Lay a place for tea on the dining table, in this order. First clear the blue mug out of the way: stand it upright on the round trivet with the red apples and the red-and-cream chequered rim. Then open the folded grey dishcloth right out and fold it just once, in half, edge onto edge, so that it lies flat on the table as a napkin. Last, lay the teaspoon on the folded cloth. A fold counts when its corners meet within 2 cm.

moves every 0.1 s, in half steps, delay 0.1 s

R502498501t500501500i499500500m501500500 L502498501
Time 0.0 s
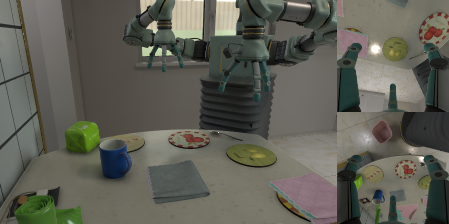C518 R497531502500600500585500447142t500418647i571541647m429541647e459497555 L561541423500600500415500553142t500582647i571459647m429459647e630492434

R497498486498492503500t500509500i492496500m508496500
R488498462497478510500t500512500i490494500m510494500
R478498438496466514500t500511500i491494500m509494500
R473498424494458518500t500503501i498498501m502499501
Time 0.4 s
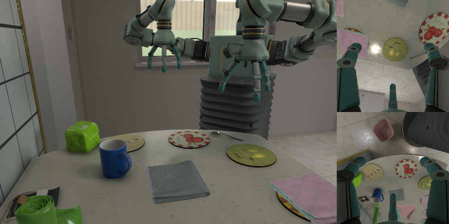C518 R496531499498600499588502452127t500428647i562536647m438536647e459496554 L561541423500600500415500553142t500582647i571459647m429459647e630492434

R472498418494456518500t500509502i485491502m515492502
R472498418493454519500t500499499i498499499m502499499
R471498420495454520500t500499498
R471498420493454519500t500500499i500500499m500500499
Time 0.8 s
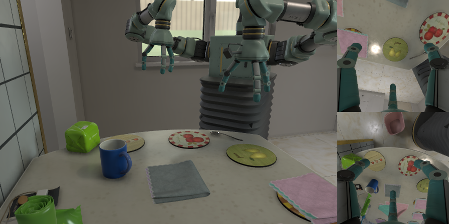C518 R491531486489599495596509474112t500433648i554531648m446531648e462492547 L561541423500600500415500553142t500582647i571459647m429459647e630492434

R471498420493454519500t500513501i484491500m516491500
R471498420493456519500t500501500i502501500m498501500
R471498420493456519500
R471498420494456518500i510506499
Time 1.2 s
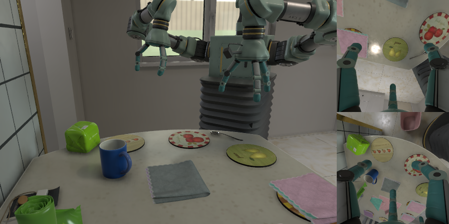C518 R486531472481598489598519499104t500437647i551529648m449530648e466490541 L561541423500600500415500553142t500582647i571459647m429459647e630492434

R471498420494454518500
R471498420493454519500
R471498420493454519500
R470500422493454519500
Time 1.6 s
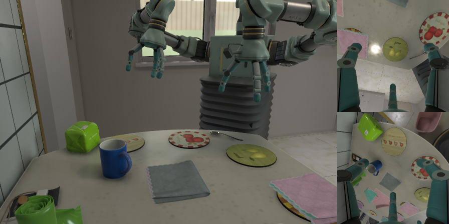C518 R481531459476595481593528522117t500433647i558533647m442534647e469489536 L561541423500600500415500553142t500582647i571459647m429459647e630492434

R471500420493454519500
R468498421493456519500
R469498419493456519500
R468498421493456519500
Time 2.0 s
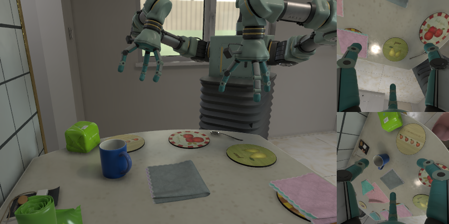C518 R476531446473592471582538543117t500433647i558533647m442534647e472490530 L561541423500600500415500553142t500582647i571459647m429459647e630492434

R470500422493454519500
R468498421493454519500
R470498422493454519500
R468498421493454519500
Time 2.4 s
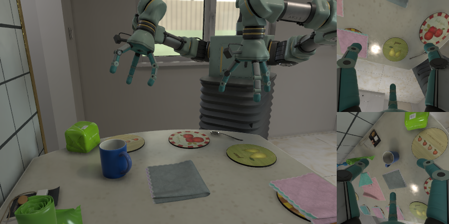C518 R471532432472588462565547560117t500433647i558533647m442534647e475493524 L561541423500600500415500553142t500582647i571459647m429459647e630492434

R468498421491454518500
R468498421491456518500
R474500438494464515500
R485498463
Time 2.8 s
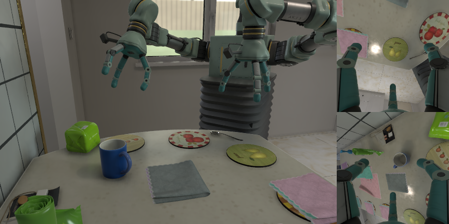C518 R466532419475584452543554572117t500433647i558533647m442534647e480496518 L561541423500600500415500553142t500582647i571459647m429459647e630492434

R495498485
hold
hold
hold
hold
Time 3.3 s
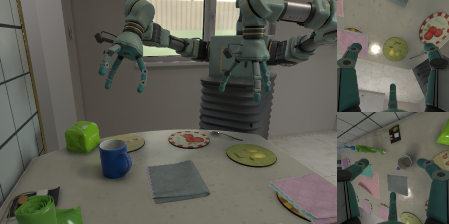C518 R465532416475583450536556574117t500433647i558533647m442534647e482497515 L562541423500600500415500553142t500582647i571459647m429459647e630492434

hold
hold
R501494505
hold
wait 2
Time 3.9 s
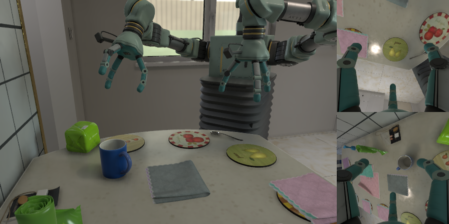C518 R465531416475583450536556574117t500433647i558533647m442534647e482497515 L562541423500600500415500553142t500582647i571459647m429459647e630492434

hold
R502500504 L501500503
R502510504e507520492 L501510503e494516499
R502526504e507536492 L501526503e494532499
R502546504e505554491 L501544503e496548500
R501560503e504564493 L501560503e497560498
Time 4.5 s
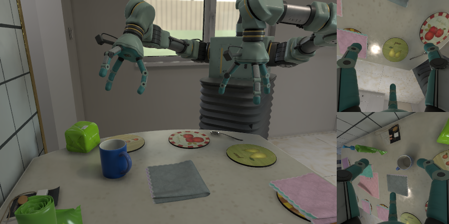C518 R465534416475583450536556574117t500433647i558533647m442534647e482499515 L562543423500600500415500553142t500582647i571459647m429459647e630494434

R501564503e504566493 L501564503e497564498
R501560503e504564493 L501560503e496564500
R501556505e506562494 L501554503e496560500
R501554505e507562492 L501554503e496562500
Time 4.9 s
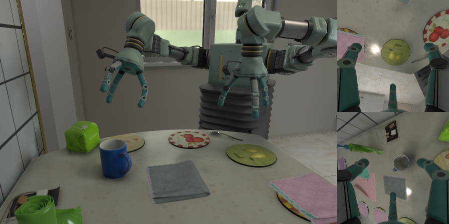C518 R465544416475583450536556574117t500433647i558533647m442534647e482508515 L561553423500600500415500553142t500582647i571459647m429459647e630503434

R501556505e507564492 L501556503e496562500
R501560503e507566492 L501560503e494564499
R501556503e507564492 L501558503e494562499
R501554503e507562492 L501556503e496560500
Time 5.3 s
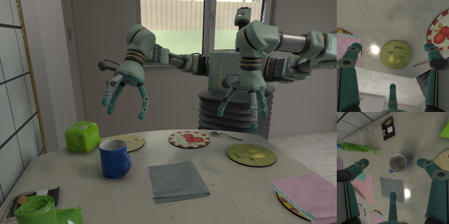C518 R465554416475583450536556574117t500433647i558533647m442534647e482518515 L562563423500600500415500553142t500582647i571459647m429459647e630513434

R502548504e508558491 L501550503e495556501
R502540504e511552490 L501538503e493548503
L501522503
hold
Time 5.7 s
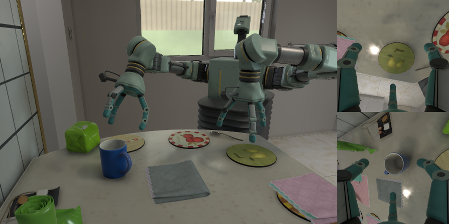C518 R465562416475583450537556574117t500433647i558533647m442534647e482527515 L561571423500600500415500553142t500582647i571459647m429459647e630521434

hold
hold
hold
hold
hold
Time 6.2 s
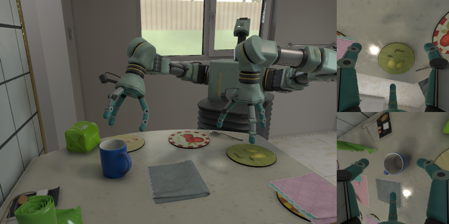C518 R465562416475583450536556574117t500433647i558533647m442534647e482529515 L562571423500600500415500553142t500582647i571459647m429459647e630523434

R491534483t500501500i499500500m501499500
R481570465
R475596455
R474600457t500505500i497498500m503499500
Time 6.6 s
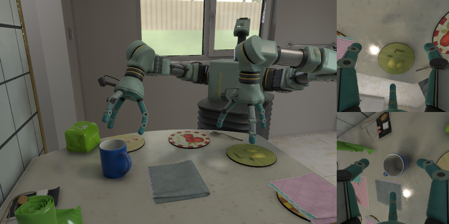C518 R464566414475583450536556574116t500434647i557533647m443533647e484531513 L562571423500600500415500553142t500582647i571459647m429459647e630523434

R480590467500500500500i496497500m503498500
R487580478t500508500i493496500m507496500
R493564489t500509500i490494500m510494500
R498548496i490494500m510494500
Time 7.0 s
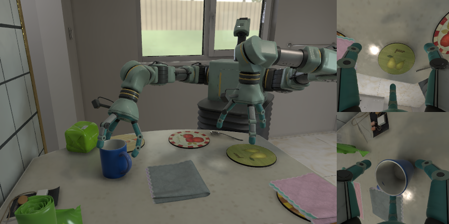C518 R460581407476583450537556575106t500440647i553531647m446531647e490540505 L561572423500600500415500553142t500582647i571459647m429459647e630523434

R500530500t500505500i490494500m510494500
Rt500494500i490494500m510494500
Rt500496500i499500500m501500500
Rt500507500i491495499m509495499
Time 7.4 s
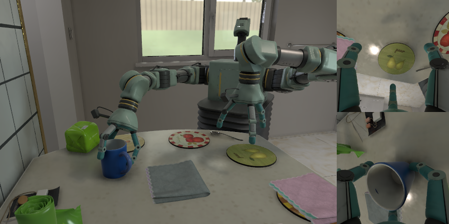C518 R459587406476583450537556574087t500443647i542524647m457525647e492544504 L562572423500600500415500553142t500582647i571459647m429459647e630523434

R501502505t500520499i480490496m520489496
Rt500526497i473485492m527484492
Rt500523498i474485493m527484493
Ri474484492m527484492
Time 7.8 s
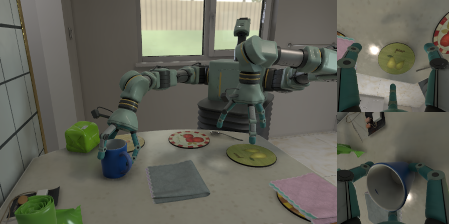C518 R459587406476583450537556574083t500447646i541523646m458524647e492544504 L562572423500600500415500553142t500582647i571459647m429459647e630523434

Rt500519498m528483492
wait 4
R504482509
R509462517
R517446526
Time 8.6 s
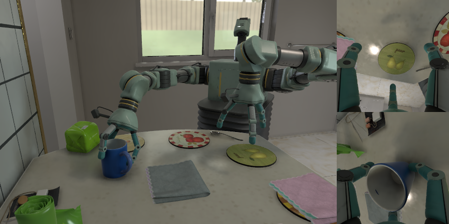C518 R460587406476583450537555575082t500448645i541523646m458524647e492544504 L562572423500600500415500553142t500582647i571459647m429459647e630523434

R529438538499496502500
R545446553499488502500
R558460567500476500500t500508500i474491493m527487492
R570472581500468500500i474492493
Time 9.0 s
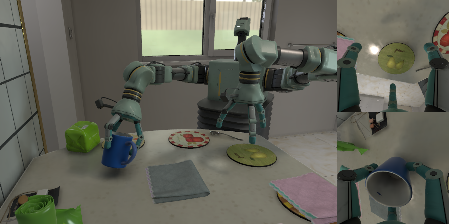C518 R462581409476583450536556575072t500456645i539518646m460520646e484539510 L561572423500600500415500553142t500582647i571459647m429459647e630523434

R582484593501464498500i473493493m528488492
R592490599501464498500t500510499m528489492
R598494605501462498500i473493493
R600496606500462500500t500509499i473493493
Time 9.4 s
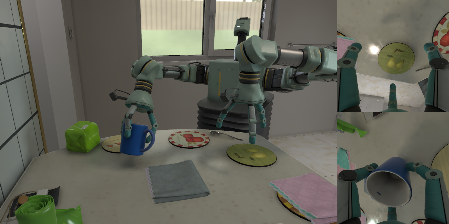C518 R475577423485583446521556580072t500455646i538518646m460520646e472537524 L561572423500600500415500553142t500582647i571459647m429459647e630523434

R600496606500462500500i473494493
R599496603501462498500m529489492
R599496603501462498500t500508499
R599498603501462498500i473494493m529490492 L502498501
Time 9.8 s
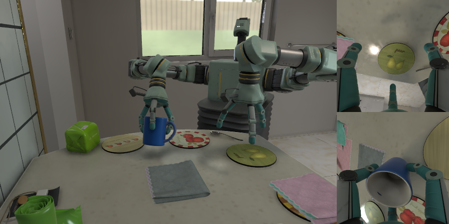C518 R491577439496583444504556583072t500456646i538519646m460521646e464537536 L561572423500600500415500553142t500582647i571459647m429459647e630523434

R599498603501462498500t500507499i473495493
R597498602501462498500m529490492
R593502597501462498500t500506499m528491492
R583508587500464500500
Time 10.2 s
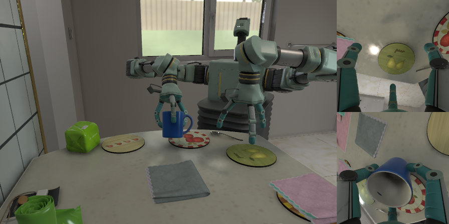C518 R506577455507583444488556582072t500456646i538520646m460521646e460538544 L561572423500600500415500553142t500582647i571459647m429459647e630523434

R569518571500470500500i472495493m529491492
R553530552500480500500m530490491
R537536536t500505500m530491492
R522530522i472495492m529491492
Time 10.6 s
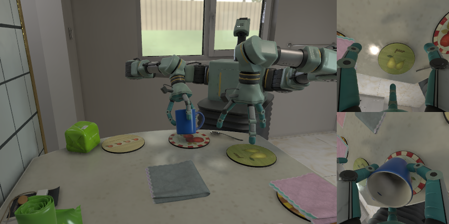C518 R518580467516583446474556579072t500456646i538520646m460521646e459540547 L562572423500600500415500553142t500582647i571459647m429459647e630523434

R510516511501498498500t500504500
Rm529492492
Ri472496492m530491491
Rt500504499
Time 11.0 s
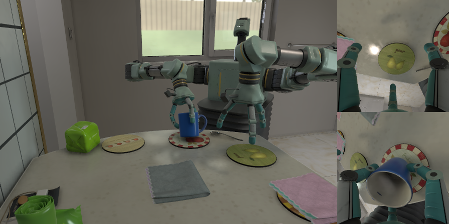C518 R521584469518583447473556578072t500456646i538520646m460521646e458542547 L561572423500600500415500553142t500582647i571459647m429459647e630523434

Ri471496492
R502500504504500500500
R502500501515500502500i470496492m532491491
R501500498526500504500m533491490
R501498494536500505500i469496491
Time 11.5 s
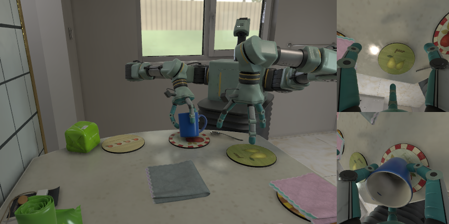C518 R521584469518584449473554579072t500456646i538520646m460521646e459542547 L561572423500600500415500553142t500582647i571459647m429459647e630523434

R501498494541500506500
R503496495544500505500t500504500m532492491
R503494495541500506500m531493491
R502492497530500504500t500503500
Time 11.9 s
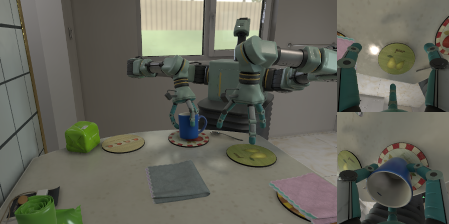C518 R520585469516593467471536589072t500456646i537520646m460521646e463536539 L561572423500600500415500553142t500582647i571459647m429459647e630523434

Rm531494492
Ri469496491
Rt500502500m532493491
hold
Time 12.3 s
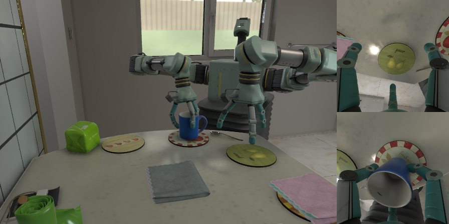C518 R521584469514597480471523593072t500456646i537521646m460522646e467532533 L562572423500600500415500553142t500582647i571459647m429459647e630523434

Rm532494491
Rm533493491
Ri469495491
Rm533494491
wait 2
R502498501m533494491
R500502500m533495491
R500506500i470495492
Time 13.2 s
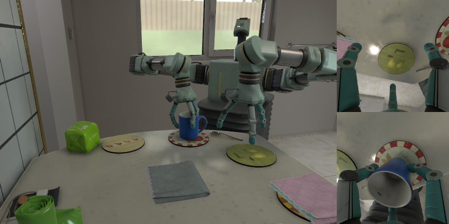C518 R521584469514597480471523593072t500456647i537521646m460522646e467532533 L562572423500600500415500553142t500582647i571459647m429459647e630523434

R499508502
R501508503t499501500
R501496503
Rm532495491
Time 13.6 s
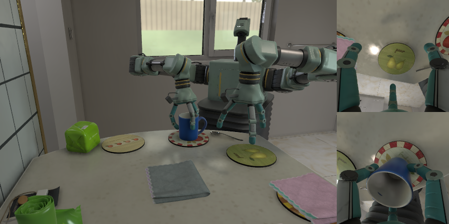C518 R520585468514597480471523593072t500456647i538521646m460523646e467533533 L562572423500600500415500553142t500582647i571459647m429459647e630523434

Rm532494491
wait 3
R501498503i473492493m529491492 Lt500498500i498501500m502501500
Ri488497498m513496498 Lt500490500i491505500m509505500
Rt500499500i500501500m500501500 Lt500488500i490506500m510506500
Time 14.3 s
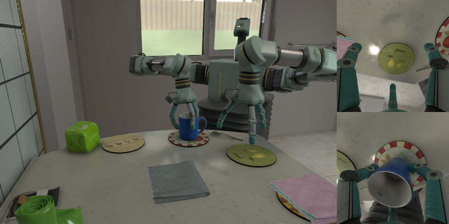C518 R520585468514597480471523593073t500456647i538520646m460523646e467533533 L562572423500600500415500553142t500581647i570459647m430459647e630523434

Rt500498500i501502500m499501500 Lt500490500i490506500m510506500
Rt500497500i502502500m498502500 Lt500493500i491505500m509505500
Rt500496500i503503500m498502500 Lt500494500i490506500m510506500
Rt500491500i508506500m492505500 Lt500495500i490506500m510506500
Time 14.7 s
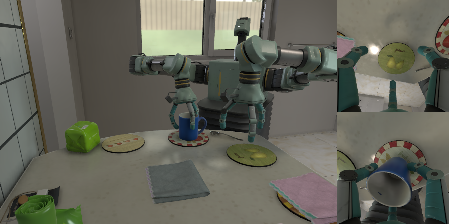C518 R520585468514597480471523593077t500454647i540521646m458524647e467533533 L562572423500600500415500553118t500568647i558467647m442467647e630523434

Rt500487500i512508500m489507500 Lt500494500i490505500m510505500
Rt500489500m492505500 Lt500493500i490506500m510506500
Ri506504500 Lt500492500i490506500m510506500
Lt500492500i490506500m510506500
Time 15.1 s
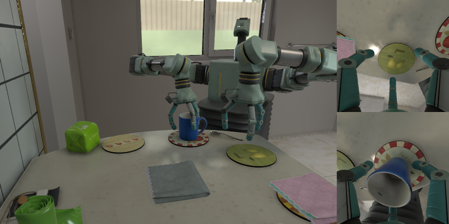C518 R520585468514597480471523593101t500441647i551529646m448530647e466533533 L562572423500600500415500553094t500560647i546473647m454473647e630523434

Lt500491500i490506500m510506500
Lt500491500i495503500m505503500
Lt500491500i495503500m505503500
Lt500488500
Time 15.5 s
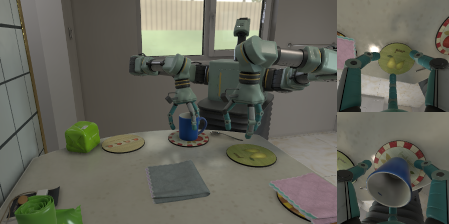C518 R520585468514597480471523593105t500439647i553530646m448530647e466533533 L562572423500600500415500553070t500549647i535480647m465480647e630523434

Lt500498499i497502499m503502499
Lt500491498i487508496m513508496
Lt500495500i499500500m501500500
Lt500492499i493504498m507504498
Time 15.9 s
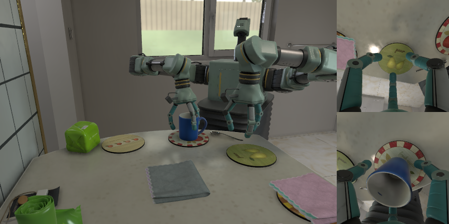C518 R520585468514597480471523593105t500439647i553530646m448530647e466533533 L562572423500600500415500553055t500540646i529483646m471483646e630523434

Lt500499501i505497502m495497502
hold
hold
Lt500501500
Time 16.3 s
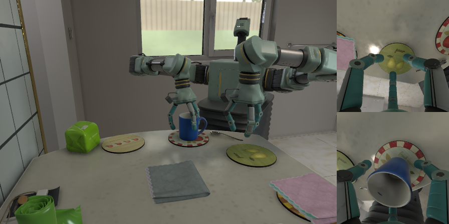C518 R520585468514597480471523593105t500439647i553530646m448530647e466533533 L562572423500600500415500553051t500535647i529483646m471483646e630523434

Li501499500m499499500
hold
L487500495501496505500
L470502484503492514500
R502482501 L452504476507488520500
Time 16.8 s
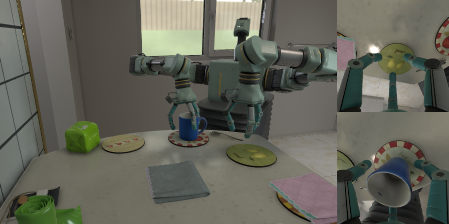C518 R520585469514597480471523593105t500439647i553530646m448530647e466533533 L561572422499600500415499552055t500536647i531482647m469482647e630523434

R502462501 L441504470508486526500
R501432503 L436504467508484526500
R499410506 L436504467509484528500
R491398515 L436506467509484528500
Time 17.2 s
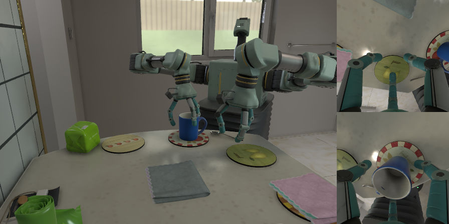C518 R520579468514597480471523593105t500439647i553530646m448530647e467530534 L551573417486599504412486545056t500536647i531482647m469482647e627528433

R483398525 L436506467509484528500
R467414541 L434506466507484527500
R453434556 L434506466507484527500
R438456570 L436506467507484527500
